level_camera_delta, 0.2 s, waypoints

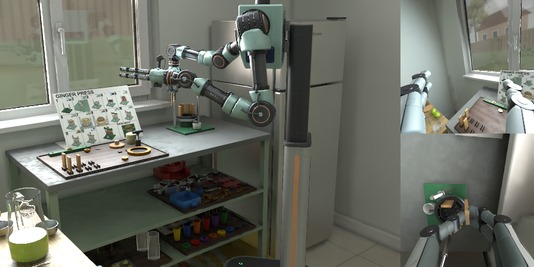R -159 438 2565, -5 100 0, -68 -4 73, 2, tips 0 -10 145, 12 9 146, -12 9 146. L -279 231 1805, -97 -9 24, 22 18 96, 126, tips 0 75 145, 12 -74 147, -12 -74 147. Base. Camera 650, 0 26 97, 100 1 0

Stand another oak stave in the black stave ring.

R520536491504429498498t500519490i500484492m500484492 L500500500500500500500 B500500500
